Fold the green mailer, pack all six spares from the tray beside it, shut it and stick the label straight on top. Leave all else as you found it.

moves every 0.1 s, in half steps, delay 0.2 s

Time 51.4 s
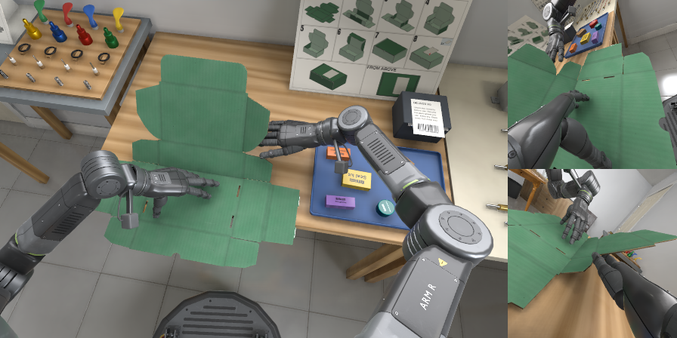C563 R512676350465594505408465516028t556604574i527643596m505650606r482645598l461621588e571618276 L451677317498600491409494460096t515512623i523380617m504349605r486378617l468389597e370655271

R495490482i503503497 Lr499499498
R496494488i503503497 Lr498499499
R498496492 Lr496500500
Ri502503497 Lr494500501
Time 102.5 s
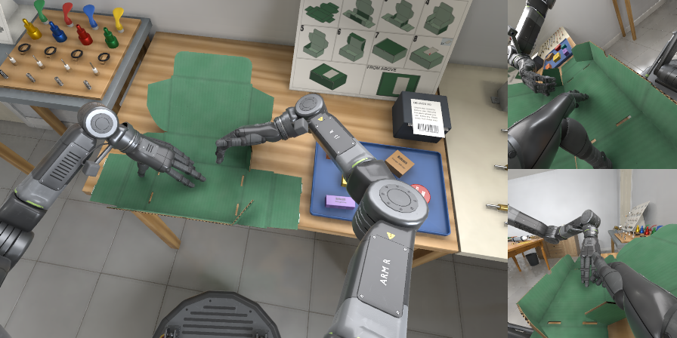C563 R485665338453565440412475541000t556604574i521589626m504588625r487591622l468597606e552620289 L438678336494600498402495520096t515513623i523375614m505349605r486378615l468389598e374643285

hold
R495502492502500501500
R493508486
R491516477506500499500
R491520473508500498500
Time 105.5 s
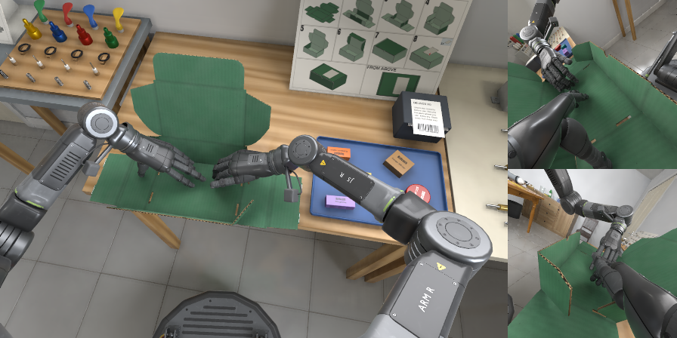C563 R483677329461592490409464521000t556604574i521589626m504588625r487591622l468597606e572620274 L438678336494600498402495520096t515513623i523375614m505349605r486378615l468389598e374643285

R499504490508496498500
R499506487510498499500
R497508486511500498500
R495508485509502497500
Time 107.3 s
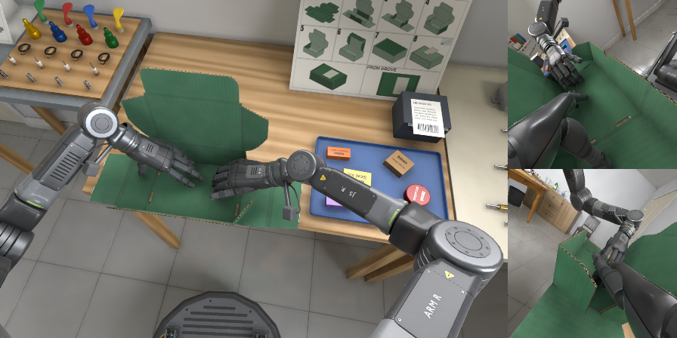C563 R483680326463593501408464516000t556604574i521589626m504588625r487591622l468597606e574621271 L438677336496600498402496520096t515509623i522387621m504372620r487388619l471395602e373643285

Rm499498500 L463460502501494479500t500496500i500509500m500510501r500513500l500509503
L453466503502492475500t500496500i500511500m500510501r500512500
Rm499499499 L443478504500490474500t500494500i500512500m500512500r500512500l500509502
L432486509498490473500t500492500i500511500m500512500r500512500l500511501
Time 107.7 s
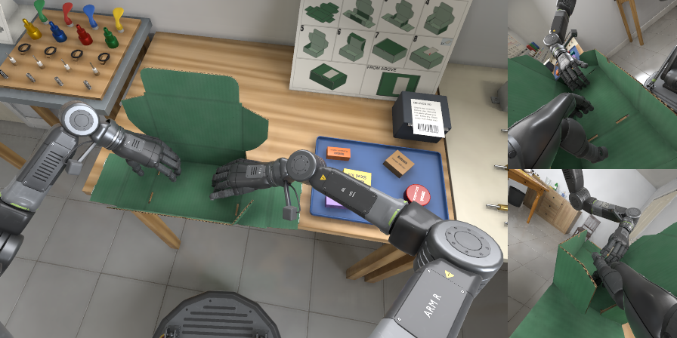C563 R483680325463593501408464516000t556604574i521589626m504588625r487591622l468597606e574621271 L433671337508600498402508516072t515495625i521410626m504407626r487412621l472409608e367643280

L426490514497490475500t500492500i500511500m500512500r500512500l500513500
Rm501500501 L426494519497490475500t500491500i500512500m500512500r500512500l500510500
Rm502500502 L429498525497488475500t500491500i500513500m500513500r500507500l500510500
L432502535499488476500t500490500i500506500m500506500r500505500l500505500
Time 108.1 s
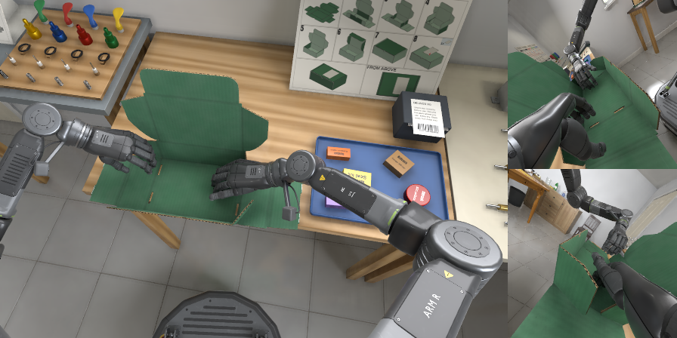C563 R483680325464593501408464516000t556604574i521589626m503588624r487591622l468597606e574621271 L420669339526597498404526509047t515486625i521425626m504423626r487427622l472423609e360644275

Rm502501502 L439508546500488478500t500489500i500504500m500506500r500503500l500505500
R498506496 L448510559500488478500t500492498i500506499m500504499l500503500
Rm501501501 L462512566501488479500t502479493i500513496m500509497
Rm499501501 L483512567502488482500t500496499i500502499m500502499
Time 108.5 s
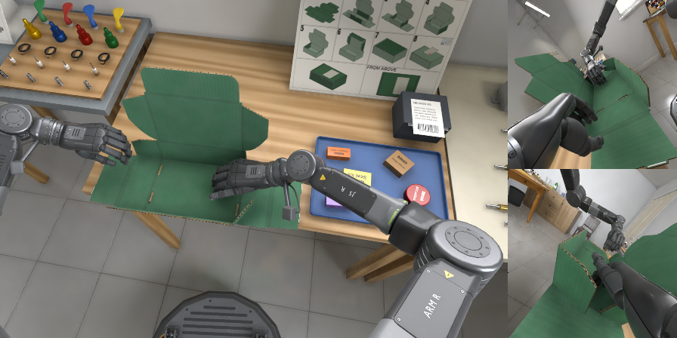C563 R483680326464593501408464516000t556604574i521589626m505588626r487591622l468597606e574621271 L408669347542591500409542501025t515474625i521435626m504433626r487434622l472431610e361643277

Rm498501500 L511512560501490487500t501490498i500503499m500502499
Rm497501499 L540510552500492488500t499509503i500493502m500497501
Rm497501499 L560508532500494493500m500498501
L567504507t499508502
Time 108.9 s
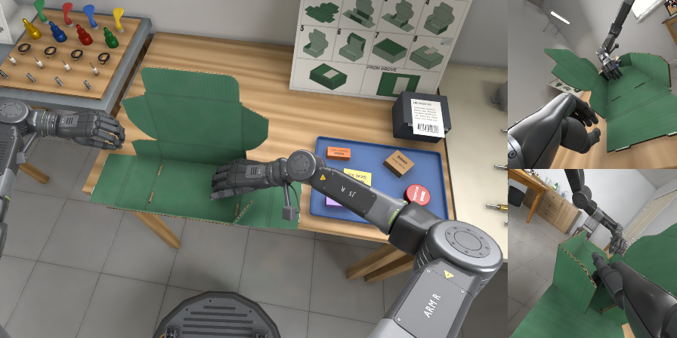C563 R483680325463593501408464516000t556604574i521589626m504588626r487591622l468597606e574621271 L407672360553585503415553495007t516462622i521442624m504438624r487435622l472433610e370638287

Rm499499500 L551502476502496501500
Rm501498501 L523500446502496501500
Rm503496501 L504500427500492500500
Rm505495501 L508498422501488498500i500499500e449550405
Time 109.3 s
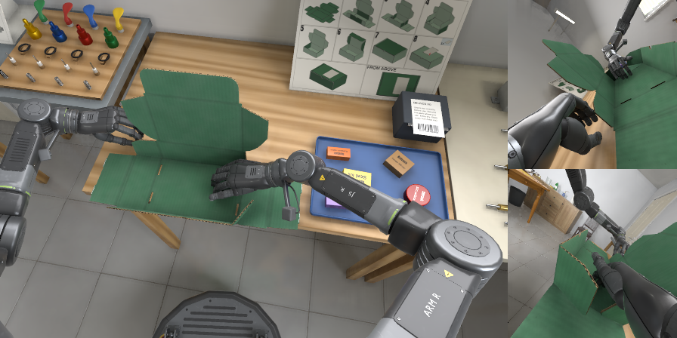C563 R483680325464593501408464515000t556604574i521589626m502590625r487591622l468597606e574621271 L418673360554584505416554492019t515470624i521436625m504436625r487435622l472433610e371645282

Rm504494501 L523500427501482498500
L535498435500476500500
Rm499496501 L546498447500474500500
Rm497497500 L553496458500472500500
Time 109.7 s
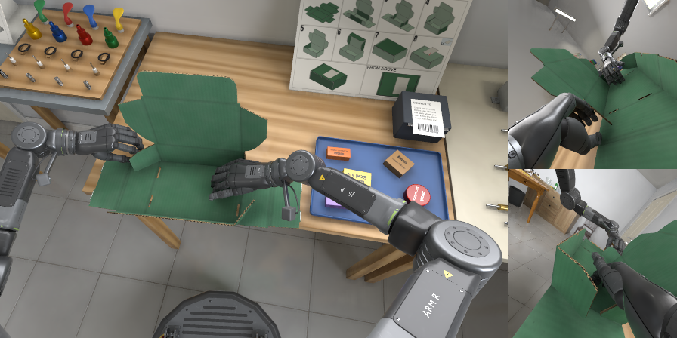C563 R482680326463593501408464516000t556604574i521589626m507587626r487591622l468597606e574621271 L420673346553584511417554484020t515471624i521436625m504436625r487435622l472433610e362654263

Rm494498500 L553498473501474498500
Rm494498499 L551498483501476498500i501499501
Rm494499499 L545500493501480498500
Rm497499499 L536498499500486500500m500498501
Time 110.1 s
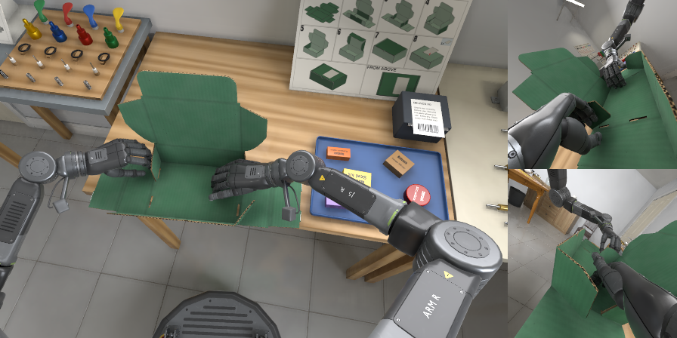C563 R482680325463593501408464515000t556604574i521589626m503588625r487591622l468597606e574621271 L430673339550584520422554469019t515471624i521436625m504437625r487435622l472433610e361659253

Rm501499500 L522498502500492500500i500501499
Rm506499501 L511498502500496500500m500498501
Rm506499502 Lm500498501
Rm506499502
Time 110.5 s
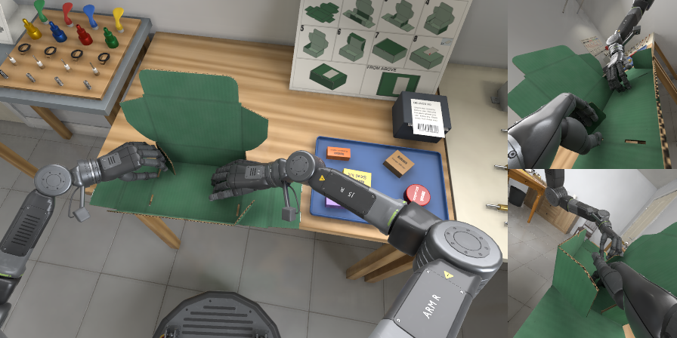C563 R483680325464593501408464515000t556604574i521589626m501588625r487591622l468597606e574621271 L436673339549584525425555462020t515471624i521436625m504436625r487435621l472433610e363661251

Rm505499501
L500498500
Rm499498500 L498498499
Rm495497499 L489498495
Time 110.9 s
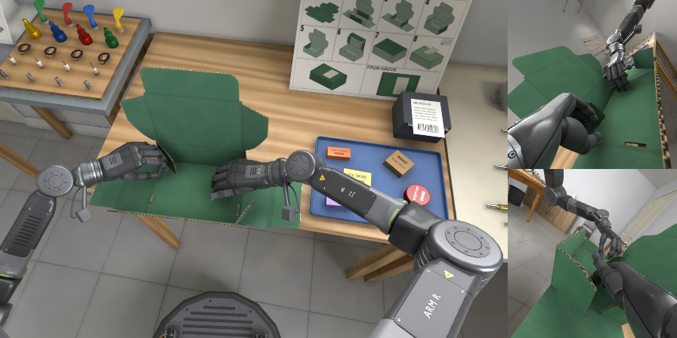C563 R483680326464593502408464516000t556604574i521589626m508589626r487591622l468597606e574621271 L436673339549584525425555462020t515471624i521436625m504436626r487435621l472433610e363661251

Rm494497498 L476498489500502500500m500499499
Rm494496498 L460496481500504500500
Rm495496498 L449494476500506500500
Rm497498500 L440494471500506500500
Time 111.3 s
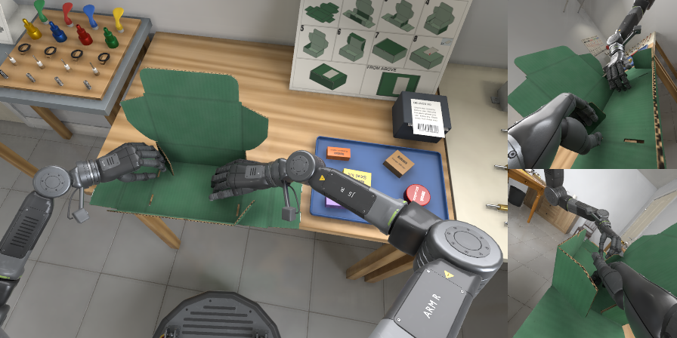C563 R483680325464593501408464515000t556604574i521589626m503588625r487591622l468597606e574621271 L433673338549584525425555463020t515471624i521436625m504435625r487435621l472433610e360660249

Rm501500501 L434496469m500501500
Rm505501503 L429496471
Rm506501503 L427498472500498500500
Rm506501503 L430496469
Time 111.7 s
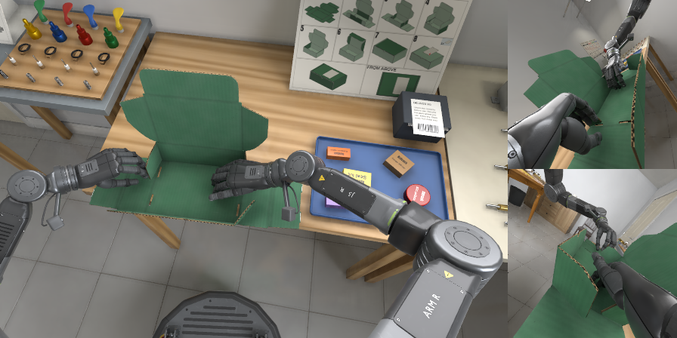C563 R483680325464593502408464516000t556604574i521589626m501586624r487591622l468597606e574621271 L420672332550584523424555465020t515471624i521436625m504435625r487435621l472433610e353657242

Rm506502502 L436498466500496500500
Rm504502500 L443498459501492498500
Rm500501499 L452502450502486497500
Rm494499498 L462508437502482494500
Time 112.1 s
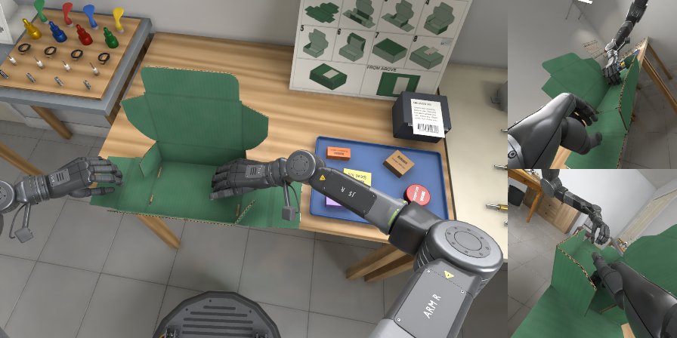C563 R483680326464593502408464516000t556604574i521589626m508590627r487591622l468597606e574621271 L407671326549583525425555464020t515471624i521436625m504436625r487435621l472433610e348653232

Rm493498498 L475512432502480494500
Rm494497498 L494516427504480493500
Rm495495498 L515518429505480492500
Rm498495499 L536516440507480490500
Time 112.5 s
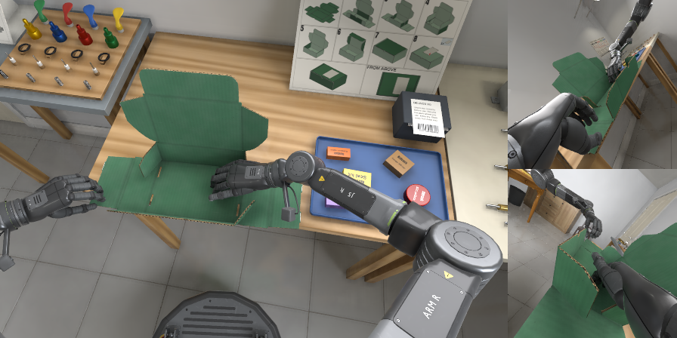C563 R482680325464593502408464516000t556604574i521589626m503589625r487591622l468597606e574621271 L400673314549581532432559455020t515471624i521436625m504436625r487435621l472433610e349653212

Rm502497501 L552510457505484492500e547508431
Rm506499503 L565504473503488495500
Rm506498503 L568500491500492500500
Rm506499503 L553492525497496505500
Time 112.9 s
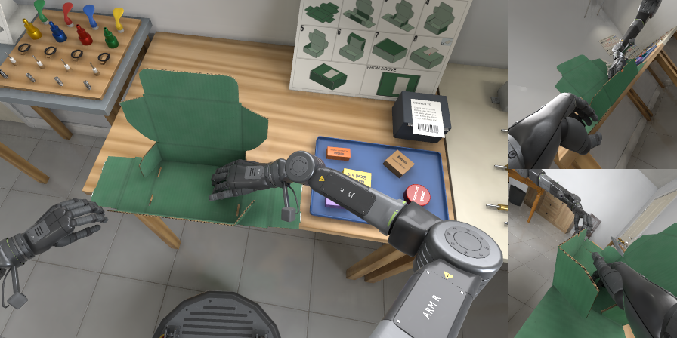C563 R483680325464593502408464516000t556604574i521589626m501586624r487591622l468597606e574621271 L407675304549577542442564450020t515471624i521436625m504436625r487435621l472433610e358655197

Rm505501502 L536484554492504509500
Rm503503501 L526480574490510512500
Rm499503499 L527482572490514512500
Rm494503498 L538486563492516509500
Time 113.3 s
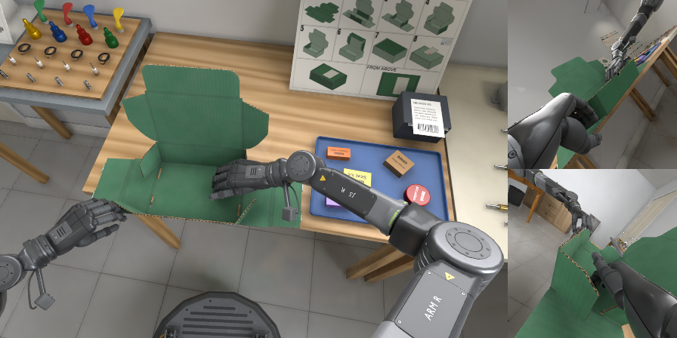C563 R483680325464593502408464516000t556604574i521589626m508587627r487591622l468597606e574621271 L416674309545580540440560448019t515471624i521436625m504437625r487435621l472433610e354657210

Rm493502497 L550490551497516505500m500498501
Rm494499497 L558494532499516502500i500499501
Rm500498500 L557496515500514500500i500497501
Rm502498501 L547498502500512500500
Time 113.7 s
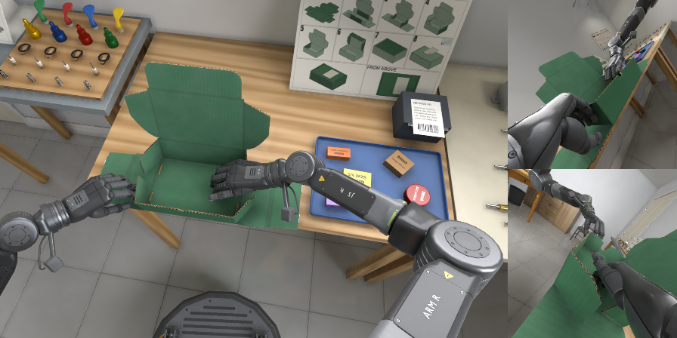C563 R482680325464593502408464516000t556604574i521589626m503590625r487591622l468597606e574621271 L423672319544584532432555451019t515471624i521438624m504436625r487435621l472433610e353658225

Rm503499502 L533498497500510500500
L517500496
Rm502499501
Rm502498501
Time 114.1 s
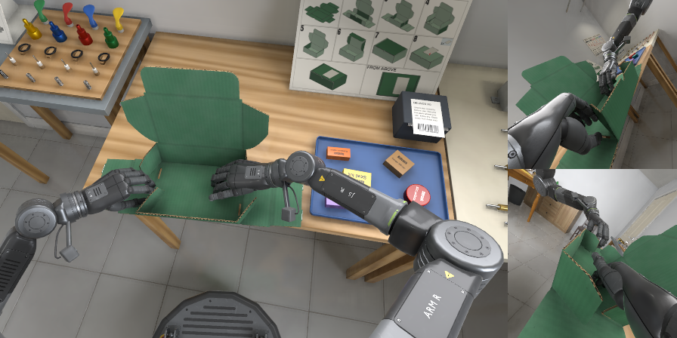C563 R483680325464593502408465516000t556604574i521589626m503589625r487591622l468597606e574620271 L433671321547584528428555458020t515471624i521436625m504435625r487435621l472433610e357661233

Rm502497501
Li499499501
Rm501497500 L494496498500498500500t500506500i499492500m500494500r500494500l500495500
R499506497496498500500m500497500 L480492494500494500500t500512500i499485500m500489500r500489500l500489500e493498481
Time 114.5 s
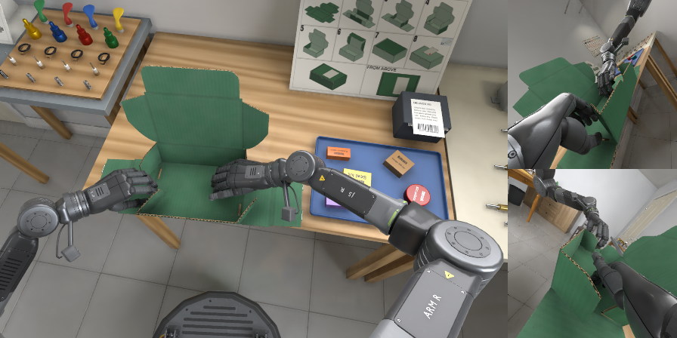C563 R483680325464593502408464516000t556604574i521589626m505588626r487591622l468597606e574621271 L433672321547584528428555458020t515471624i521435625m504435625r487435621l472433610e357661233

R499508497m499497499 L461490487500490500500t500516500i500478499m500485500r500485500l501487500
R501508498494498501500m498497499 L444488480500486500500i500481499m500488500r500488500l501490499
R500510500496496502500m498497498 L432490473501484498500i501487498l500493499
R500510500495496504500 L424494467502482497500i501494499m500498500
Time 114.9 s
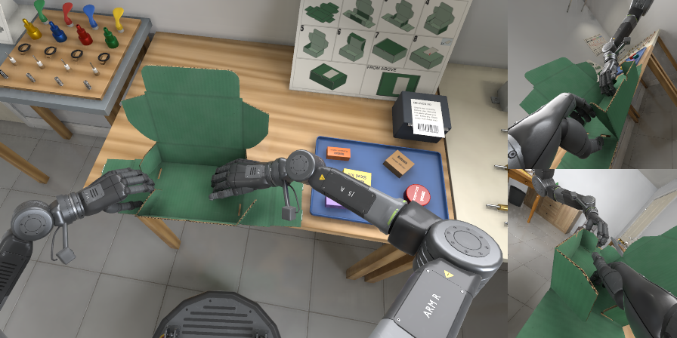C563 R483680325464593501408464515000t556604574i521589626m504588625r487591622l468597606e574621271 L428670319546584530430555454049t515484624i520417625m504422626r487422622l472420610e354659227

Rm499500500 L425502466506482494500i501505501l500498500
R501510503493498503500m501502501 L436506466508480491500i500509501
Rm501503501 L451514469512480489500i500508501e535502408
R502512504492498502500 L462518466513480487500
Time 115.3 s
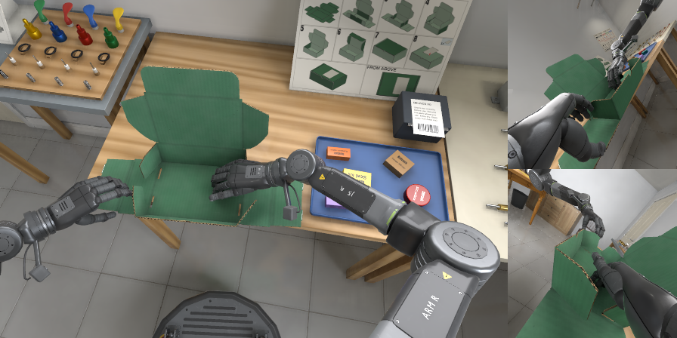C563 R483680325463593501408463514000t556604574i521589626m502586624r487591622l468597606e574622271 L413669313544581538437558448058t515488624i521412625m504418625r487418622l472415609e350654210

L471522467516480486500
L476526468516480486500
R502512501493498503500 L482530472516480486500
L488532478516480486500
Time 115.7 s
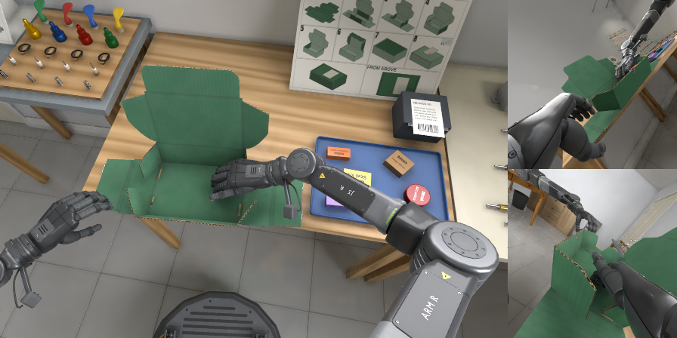C563 R483680325463593500408463513000t556604574i521589626m504588625r487591622l468597606e573622272 L405672306546573552451569447055t515488624i521418625m504418625r487418622l473415609e364657193

L494536484519480486500
L497538491520482487500e591522480
L499544497520484487500e573518494
L497550501522486488500e561516506
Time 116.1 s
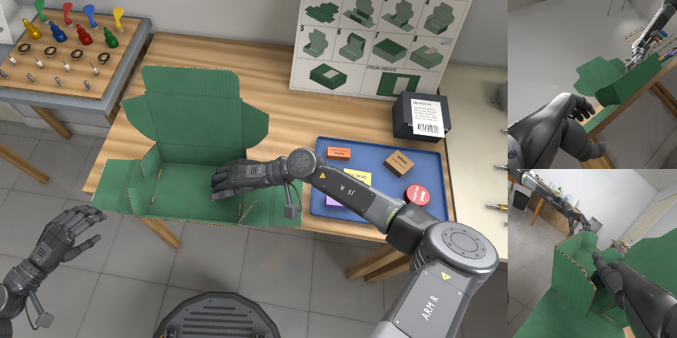C563 R483680325463593500408463513000t556604574i521589626m504588625r487591622l468597606e573622272 L403678302544561566465579450055t515488624i521418625m504418625r487418622l473415609e384662185

L499554502522484488500
R499512502 L501558503522484488500e572524525
L505558510521484490500e558524532
L506554523517484492500e533524541
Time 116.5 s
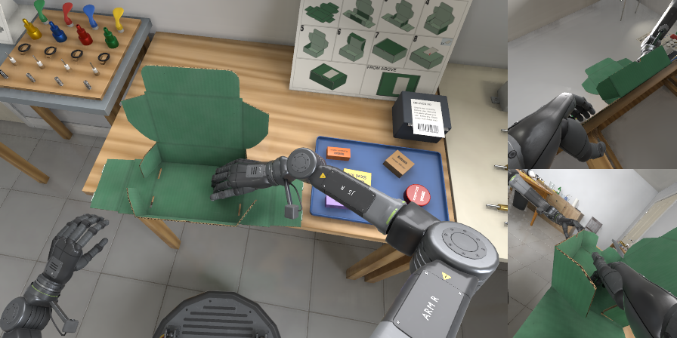C563 R483680325463593500408463513000t556604574i521589626m504588625r487591622l468597606e573622272 L402688302541546578478589459055t515488624i521418625m504418625r487418622l473415609e397666188

L507542540513486494500
L507528555507490497500e500520548
L506510556e484514540
L503500547500498500500
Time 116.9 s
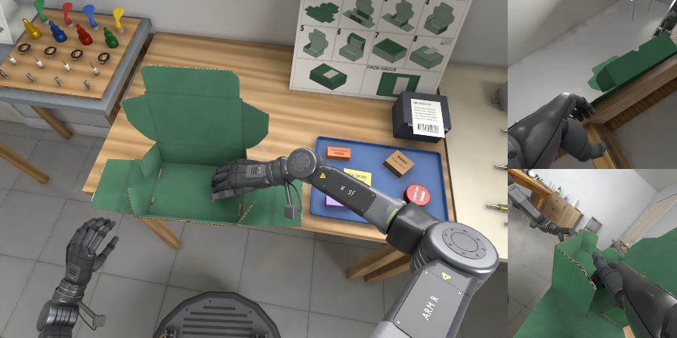C563 R483680325462593500408463513000t556604574i521589626m504588625r487591622l468597606e573622272 L403697307535534587487594468055t515488624i521418625m504418625r487418622l473415609e403670197

L500492529
L501484513
L501474506497500501500
L499464502e488492478
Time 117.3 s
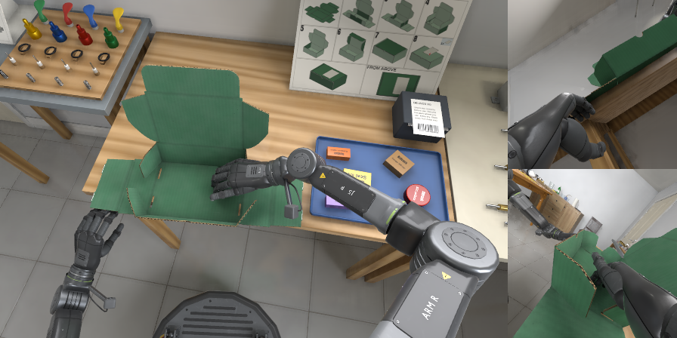C563 R483680325462593500408463513000t556604574i521589626m504588625r487591622l468597606e573622272 L404697315534534588488594469055t515488624i521418625m504418625r487418622l473415609e401672201

L499456502493502503500
L497450501488508504500
Rm501499501 L495446504486514507500
L495450504486516507500
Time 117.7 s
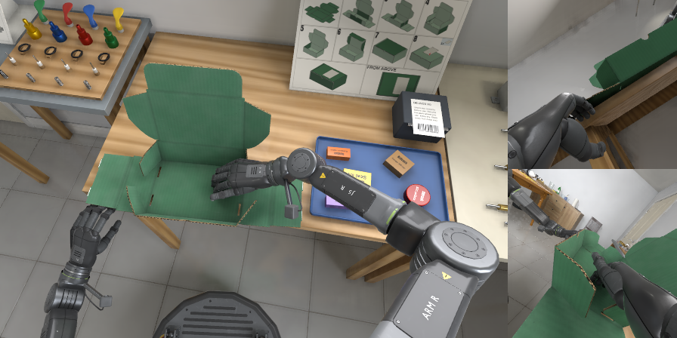C563 R483680325462593500408463513000t556604574i521589626m503589625r487591622l468597606e573622272 L404689315534537586486593466055t515488624i521418625m504419625r487418622l473415609e396670196

Rm502497502 L497458505487518506500
Rm502496501 L498466506490518505500m500498499
Rm502494501 L497468508491520506500
Rm501493500 L496472509491520506500m500497500
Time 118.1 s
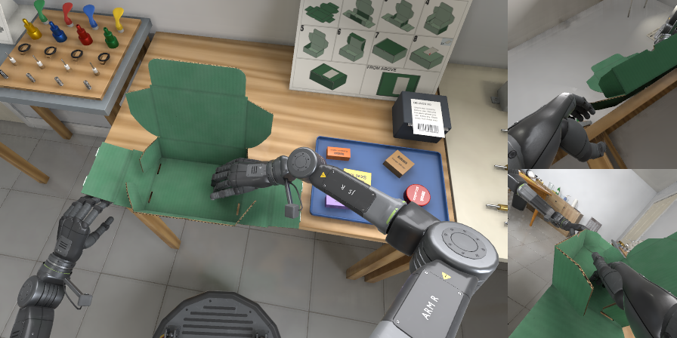C563 R483680326462592500408462513000t556604574i521589626m504590626r487591622l468597606e573622271 L404681315542547578478588459054t515488624i521418625m504420625r487418622l473415609e380666195

Rm500492499 L497474512491520506500
Rm500493498 L497478512491522506500m500497501
Rm499494498 L500482512491520506500
Rm498495498 L500486512492518505500
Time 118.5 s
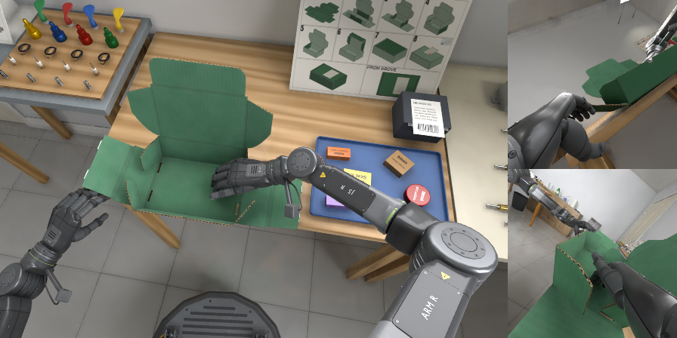C563 R482680326461592500408462513000t556604574i521589626m505588626r487591622l468597606e573622272 L404676316550553569468585458055t515488624i521418625m504419625r487418622l473415609e365661200

Rm498497499 L502492511493514503500
Rm499499500 L502494511495512504500
Rm500502502 L502498508
Rm502503502
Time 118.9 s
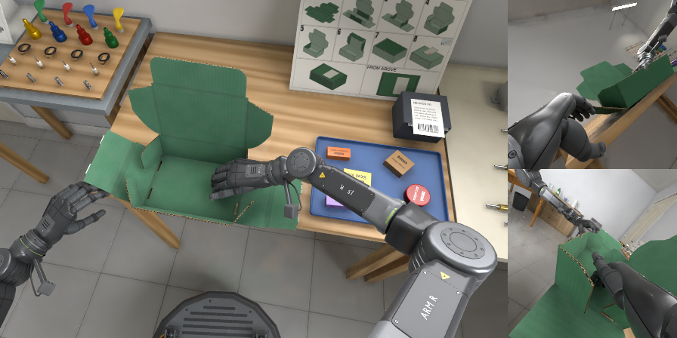C563 R482680325462592499408462513000t556604574i521589626m503586624r487591622l468597606e573622272 L404673318556557560461582458055t515488624i521418625m504418626r487418622l473415609e357658206

Rm503502502
Rm504503502
hold
Rm501501501
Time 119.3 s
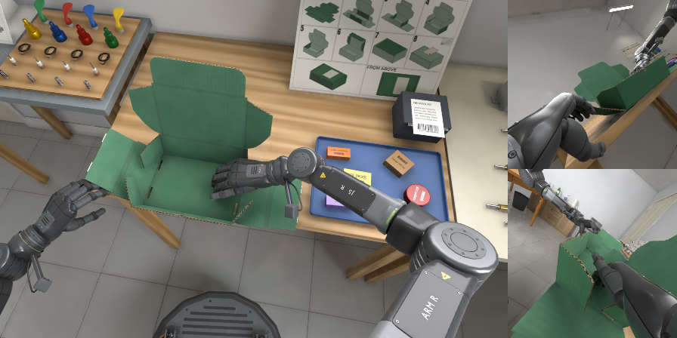C563 R483680325462592500408462513000t556604574i521589626m505589626r487591622l468597606e573622271 L404673318556558559459581458055t515488624i521418625m504417626r487418622l473415609e356657207

Rm498499500 L501500503m500499499
Rm496497498 L501500506
Rm494496498 L501500506498502499500
Rm495495498 Lm500499500
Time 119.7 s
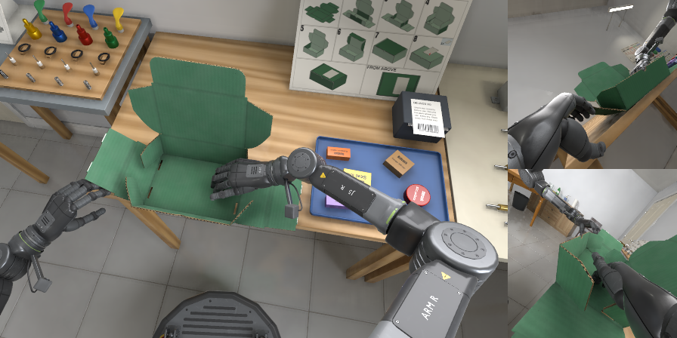C563 R483680325462592499408462513000t556604574i521589626m505590626r487591622l468597606e573622271 L404673318556558559459581458055t515488624i521418625m504418625r487418622l473415609e356657207

Rm497495498 Lm500500501
Rm501496499 L503500502
Rm505498501
Rm506500503
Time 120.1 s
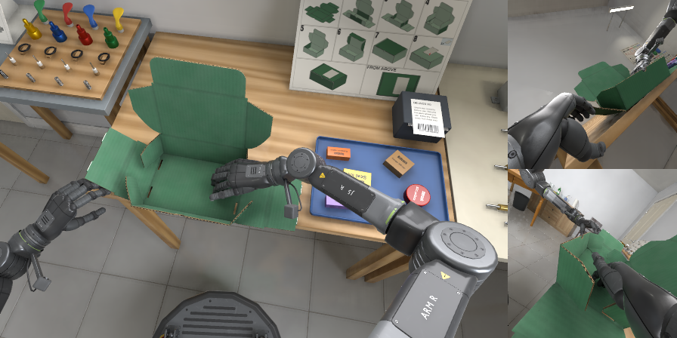C563 R482680325462593500408463513000t556604574i521589626m501586623r487591622l468597606e573622271 L404673318557558558459581458055t515488624i521418625m504418625r487418622l473415609e356657207

R500512500494502501500m506500503
R499514497m506502502
R499514494494504501500m503505502 L501500503
R500514493494506501500m499506501
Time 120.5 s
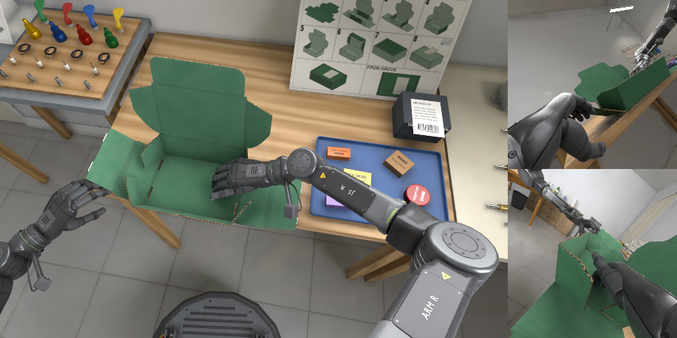C563 R483680326462592501409462514000t556604574i521589626m508587626r487591622l468597606e574622271 L404674318557558558459581458055t515488624i521418625m504419625r487418622l473415609e356657207

R500512493494510501500m493505499
R500512496496510502500m493502498 Lm501499500
R499510497498510503500m493499497
R501510498498510506500m495494498
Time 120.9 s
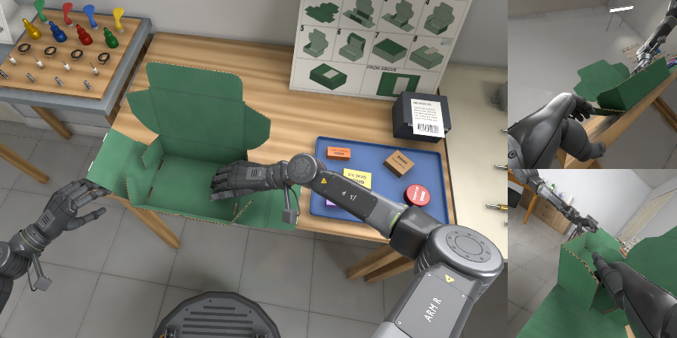C563 R482681324461592502410462519000t556604574i521589626m503593626r487591622l468597606e575622269 L404674319557558558459581458055t515488624i521418625m504418625r487418622l473415609e356657207

R501510498498508506500i499499499m499490498
R501510498497508505500m504488500
R501510498498506503500i498499499m506490501r501501500
Ri499500500m506493503
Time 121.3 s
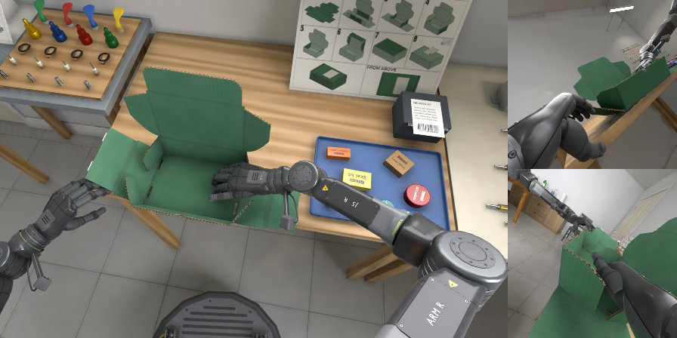C563 R482681324459591506412458524000t556604574i521588625m501588623r487590622l468597606e576623267 L404674319557558558460581458055t515488624i521418625m505418625r487418622l473415609e356657207

R500512496497502501500m506493503 Lm499498499
Ri501501501m505494503
Rm503498502 Lm499498500
Rm500500501
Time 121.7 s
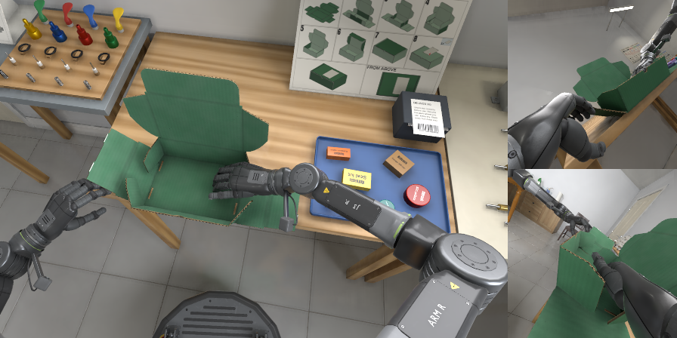C563 R482680325458590507413457526000t556604574i520588625m507586626r488591622l468597606e577623266 L404674319557558558459581458055t515488624i521418625m504419625r487418622l473415609e356657207

Rm496502499
Rm494504497
Rm493505496 L501498503499502502500
Rm494503497 L500494507499506502500
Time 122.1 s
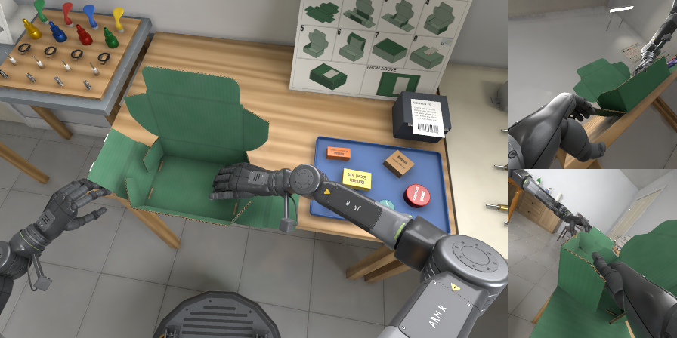C563 R482681324458590507413457526000t556604574i521588626m504588625r488591622l468597606e577623266 L404674319557558558459581458055t515488624i521418625m503418625r487418622l473415609e356657207

Rm498501499 L500492512499510502500m501499500
Ri500498499m502498502 L501490517499514502500
Ri501497499m504497502 L500488522498518503500
Ri501496499m505496503 L499484523498522503500
